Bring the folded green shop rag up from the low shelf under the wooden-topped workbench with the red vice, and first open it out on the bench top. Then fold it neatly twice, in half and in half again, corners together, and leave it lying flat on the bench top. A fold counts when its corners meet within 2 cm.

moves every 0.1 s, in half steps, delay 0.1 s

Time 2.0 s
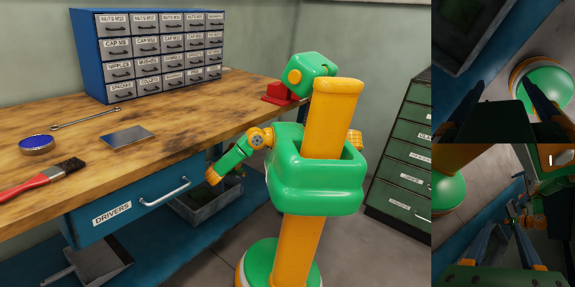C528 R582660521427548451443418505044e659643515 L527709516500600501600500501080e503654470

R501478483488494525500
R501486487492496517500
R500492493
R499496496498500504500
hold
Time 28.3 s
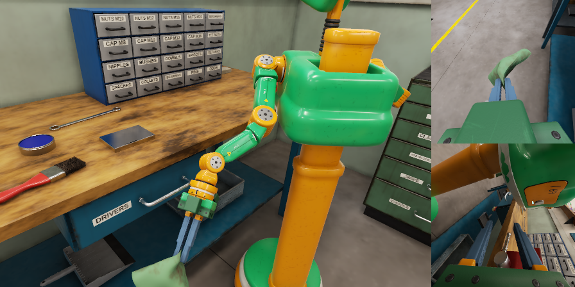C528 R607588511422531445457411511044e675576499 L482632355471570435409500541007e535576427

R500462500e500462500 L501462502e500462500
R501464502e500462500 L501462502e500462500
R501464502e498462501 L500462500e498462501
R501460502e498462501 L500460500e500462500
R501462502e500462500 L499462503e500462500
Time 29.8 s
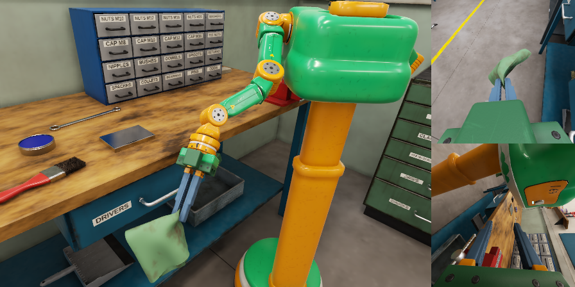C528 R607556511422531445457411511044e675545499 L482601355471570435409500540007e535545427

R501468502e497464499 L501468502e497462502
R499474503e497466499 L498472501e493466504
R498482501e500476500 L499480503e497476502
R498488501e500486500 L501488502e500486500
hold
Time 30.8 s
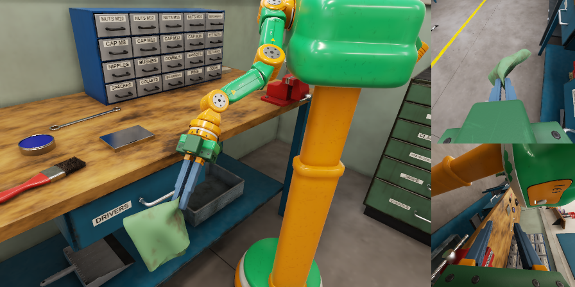C528 R606549511422531445457410511044e674535499 L482594355471570435409500540007e534535428

hold
hold
hold
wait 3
R496500505499502498497 L492490513498504501500
R488500508495506496497 L480480528498510501500e522512505
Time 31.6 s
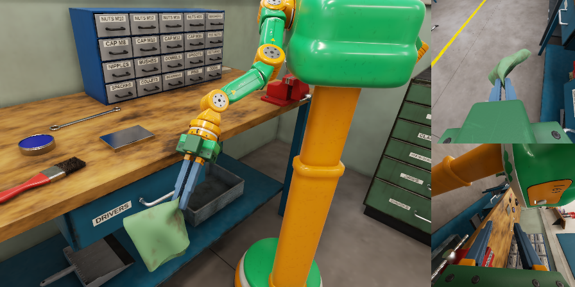C528 R606549511422531445457411511044e674535499 L482593355471570435409500541007e534535428

R477500513488514493500 L467468548500516500500e525520510
R469502518485518491500 L454454561498522501500e523522513
R465502520485520491500 L448446570498526501500e518516510
R463500520483522489500 L444444575498526501500e510512508
R461502521482524488500 L441442577498528501500e502506503
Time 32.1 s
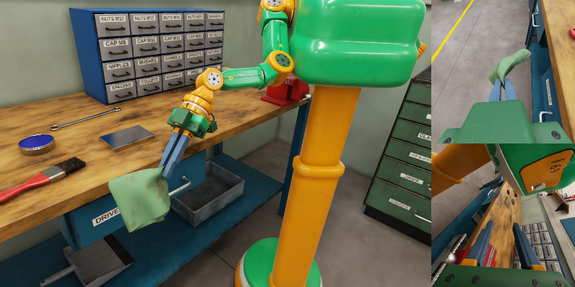C528 R599549515418531453453416527041e673536500 L471582370459569440418500557007e540539430

R461502521483524489500 L441442577498530501500e493506504
R463502520483524489500 L443444578499530503500e486504504
R463500520483524489500 L442444579499528503500e482496498
R465502520483524489500 L444448582498530501500e476498499
R470504520483522489500 L452456587500532500500e473504506
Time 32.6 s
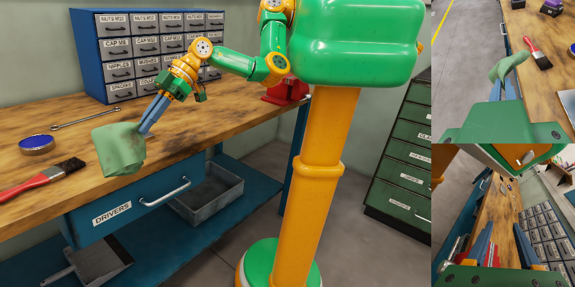C528 R588550520413534466452428550041e672536501 L456566390444567451435501576007e538540431

R472504519486522490500 L460466596502534499500e481506508
R478506517487520492500 L471480605502534499500e489504505
R481508515486518493500 L480492611501536497500
R483508514486518493500 L484500614502538496500
R484510513487518492500 L485502615502538496500
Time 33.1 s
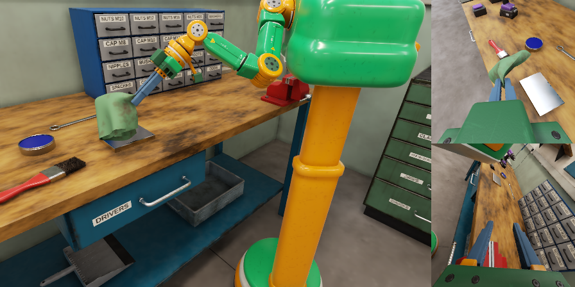C528 R581551524411538477456440567041e671536503 L448560417433568470460502592007e534542432

R485510514489518490500 L486500617502538496500
R484508513488516493500 L486500617504538495500
R484508513488516493500 L486502617504540495500
R484508513487518492500 L488502616501540494500
R486508512487518492500 L489500615501538494500
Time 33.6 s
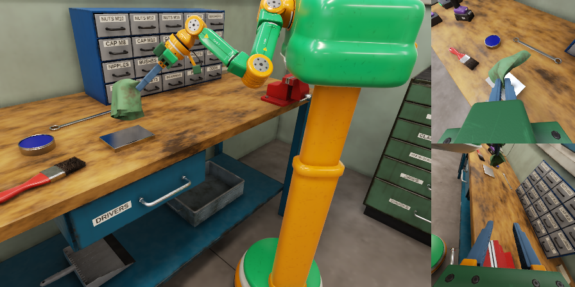C528 R577554527411543486464451579041e670536505 L444560447430571494493502600007e529543435

R486510512487516492500 L490500616502538496500
R486510512487516492500 L490500616502538496500
R486508512488516493500 L494500614504538495500
R486510512490518492500 L500500610503538493500
R489510509489516490500 L514504594500538493500
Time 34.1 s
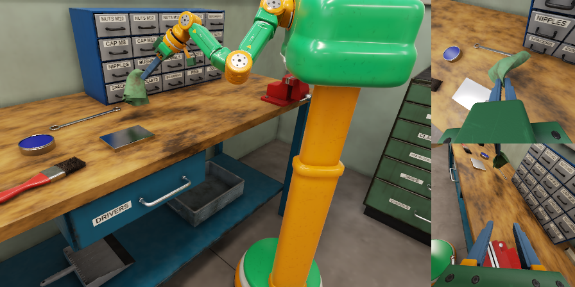C528 R572556531413549494473464589041e667536508 L441560478435574517526501597007e517542440

R492510505488516493500 L528508580501538490500
R495510503488516493500 L544510567498536487500
R497510502490514492500 L555510555497534485500
R497510502490514492500 L561512553496536483500
R497510502488516493500 L560514551496536483500
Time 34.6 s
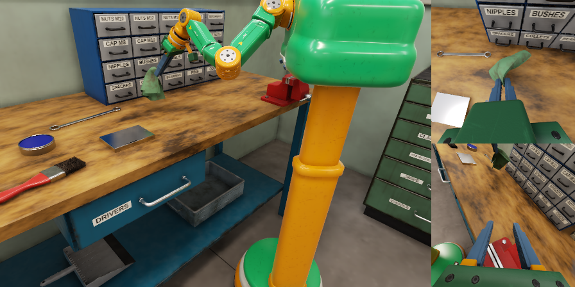C528 R569559532417556501484475595041e665536511 L451562497451581533555499584007e510540443

R497510502488514493500 L557514551496534483500
R497510502488514493500 L559514550498534482500
R495512503490514492500 L562514550496536483500
R497512502490514492500 L562512550496534483500
R497510502490516492500 L561512549495534482500
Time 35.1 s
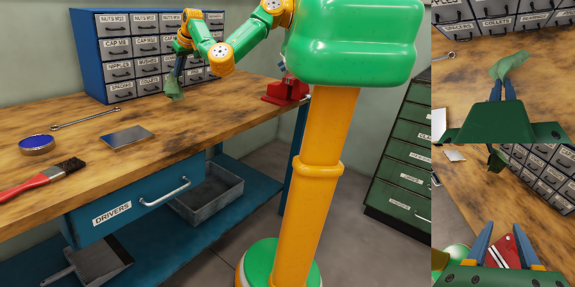C528 R568562533422562506496486599041e662537513 L466566511474588541577494563007e505538447

R496510501488516493500 L561512549495536482500
R496510501488514493500 L561512549498536482500
R497510502490514492500 L561512546498534482500
R498510501491514494500 L559510543496532483500
R498510501491514494500 L554508539497530485500
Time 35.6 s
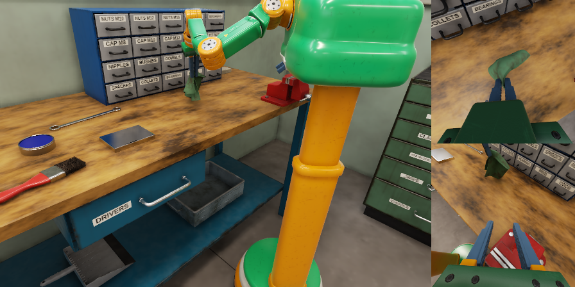C528 R566565534427568510510496599041e657538515 L482570524501592540591483537006e498536455

R499508498492510496500 L543506529500524488500e480482525
R499504498496506498500 L529504519500516493500
L514502507499508496500
R502500496500500500500
R503500498
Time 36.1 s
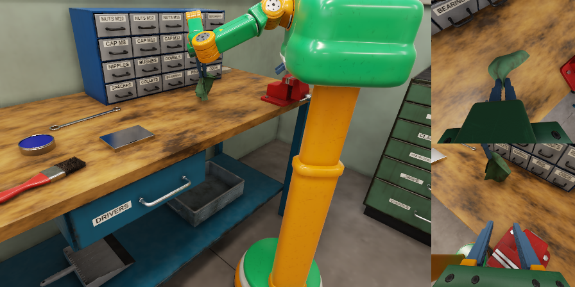C528 R565567535430571512516500599041e654539516 L489571530513592537594477523006e494532460

hold
R502498499
hold
L503498498
L505498497
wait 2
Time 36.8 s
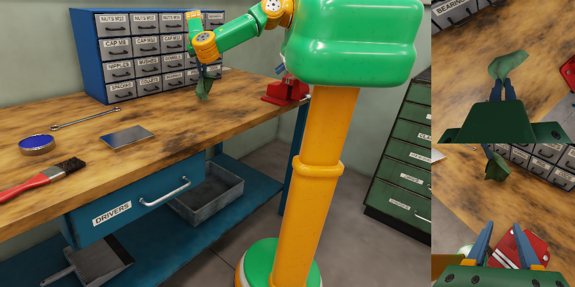C528 R565567535430571511516500599041e654539516 L489571530514592537594477523006e494532460

hold
hold
hold
hold
Le508520509
Le518538520
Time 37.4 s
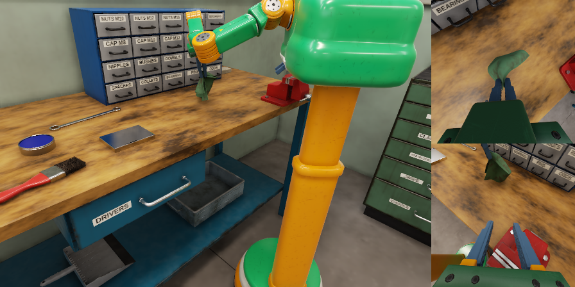C528 R565567535430571511516500599041e654539516 L489571530514592537594477523006e494532460

Le519542526
Le520540530
Le522538533
L504498499e523534535
Le518526531
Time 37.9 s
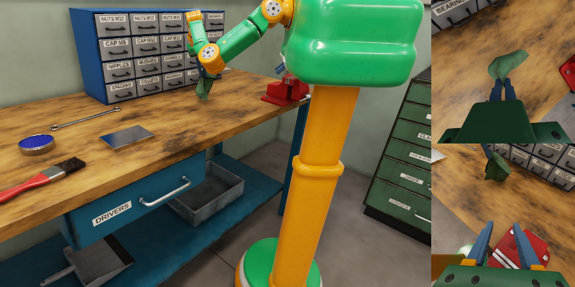C528 R565567535430571511516500599041e655539516 L489571530513592538594477523006e499543467

hold
L503500498500502500500
hold
hold
hold
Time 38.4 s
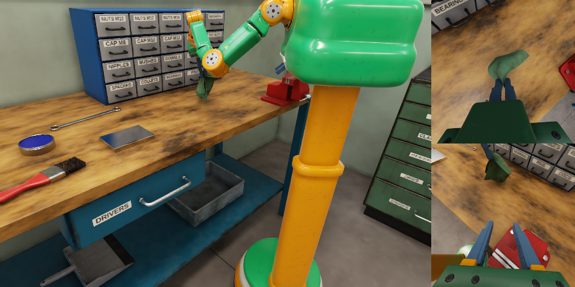C528 R565567535430571511516500599041e654539516 L489571530514592537595477523006e502546471

hold
hold
L503498498
L512494500502504499500
L526488502504510495500e494494499
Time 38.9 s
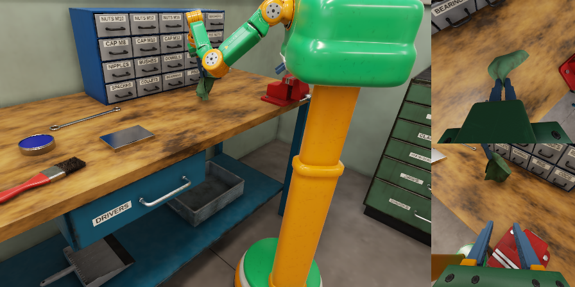C528 R565567535430571511516500599041e655539516 L490571530514592537595477523006e502546471

L546480508505516489500e488486493
L562474510507522486500e483480492
L573470509510528482500e482478490
L578470509511530481500e483478492
L584476504511530481500e490482488
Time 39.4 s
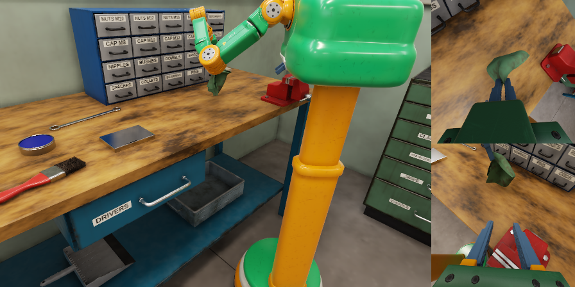C528 R565567535430571511516500599041e654539516 L502566532528588538594467506006e499543469

L589488497513528480500e498492482
L590500491513526480500e511510481
L584510486513526480500e521524484
L558522490511520483500
L525534498507514488500
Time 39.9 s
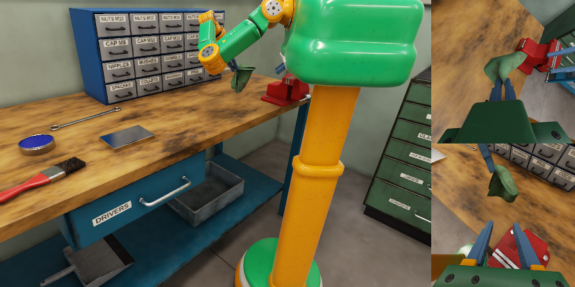C528 R565567535430571511516500599041e654539516 L524564532551578537586453478006e500543465

L493546504504508495500
L472552509
L462552511502500503500
L459552510503500508500
L459550510502500511500
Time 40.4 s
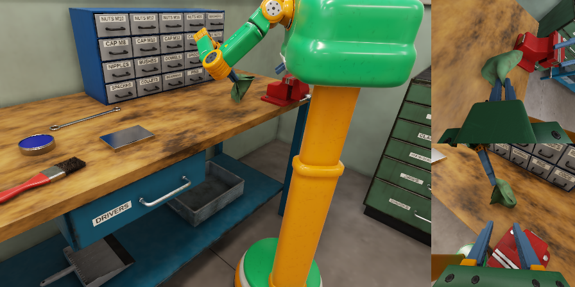C528 R565567535430571511516500599041e654539516 L522576534558573536582450471006e503546465

L458548513503500515500
L458546513505498518500
L457544511506498520500
L460540512507500522500
L458536513508500523500
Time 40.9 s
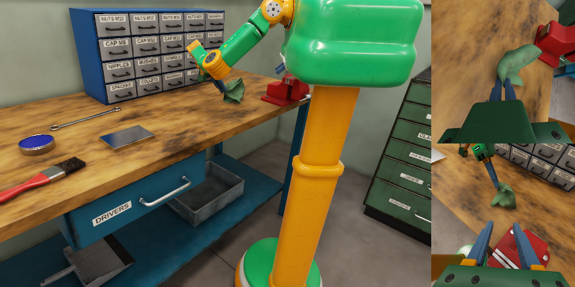C528 R565567535430571511516500599041e654539516 L511589538549578539586460469006e502546468

L462530511509498525500
L468522509508498523500
L476514507506500520500
L483510504504500514500
hold
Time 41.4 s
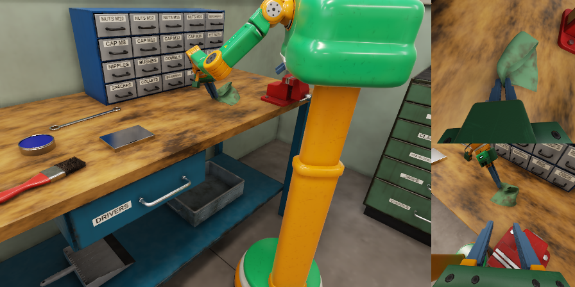C528 R566567535430571511516500599041e654539516 L502596541534583544592479467007e503547468

hold
hold
L500502500
hold
L499502498499498503526
L497502499
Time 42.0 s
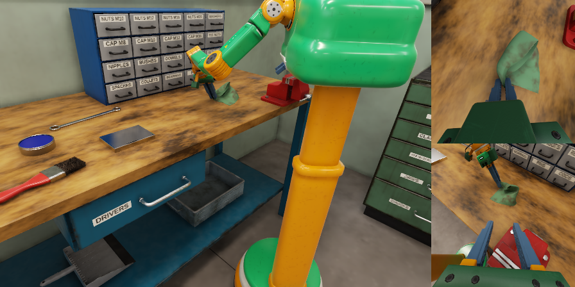C528 R566567535430571511516500599041e654539516 L501597542532583545593482467008e503547468

L496502501501500504500
L491498504503500508500
L488494503502500511530
L485494503502500511500
L483496504504500509500
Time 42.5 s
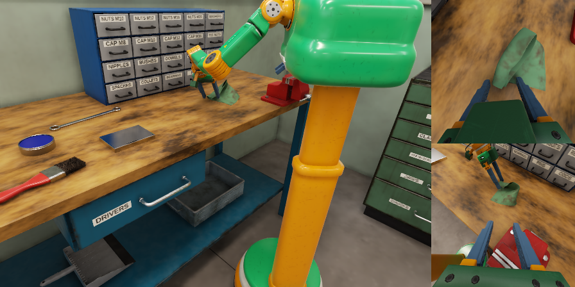C528 R565567535430571511516500599041e654539516 L498597543527585546594488467063e503547468

L483496504503500508500
L484494505503498508500
L486488504501498509500
L489478502498500508500
L497464495496504508500
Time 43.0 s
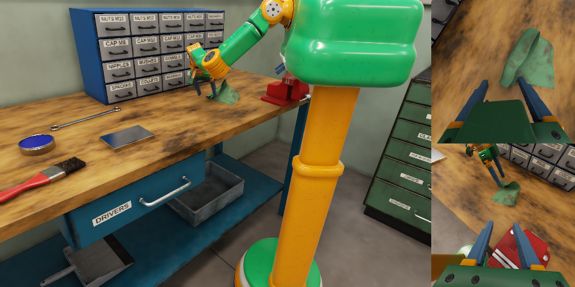C528 R565567535430571511516500599041e654539516 L493595544520586548595496468064e502546468

L507452488494506506500
L518444476489508502500
L525442469486510500500
L525452472487510499500
L519466478491508497500
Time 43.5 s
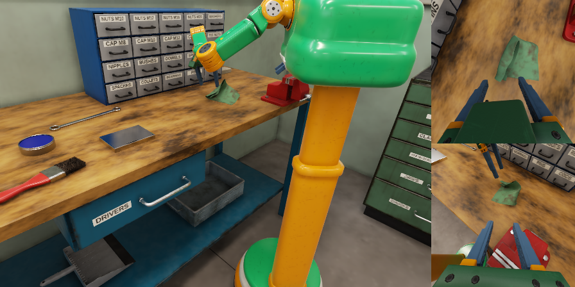C528 R565567535430571511516500599041e654539516 L496581539519590539592497462064e497540468

L513484487
hold
L503498498499502498500
hold
hold
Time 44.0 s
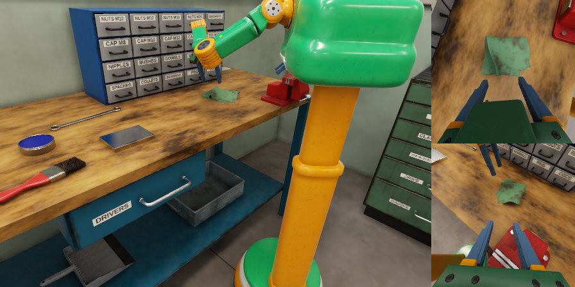C528 R565567535430571511516500599041e654539516 L498578537522591535591494459064e496538468

hold
hold
L513504498501504502476
L526510500499510503500
L542516501499518506500
L557522503500524507500
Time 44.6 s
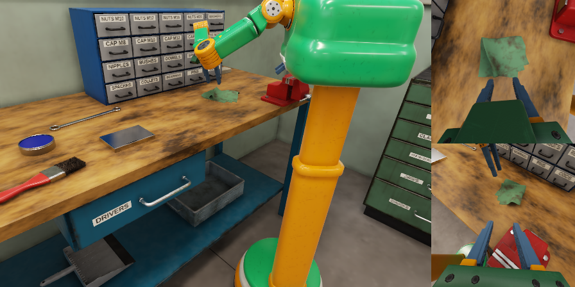C528 R565567535430571511516500599041e654539516 L501580538522592533589495455040e496539468

L567524504500530507500
L570526504500532507500
L564528503500528507500
L554530503501522504500
L540532502501514502500
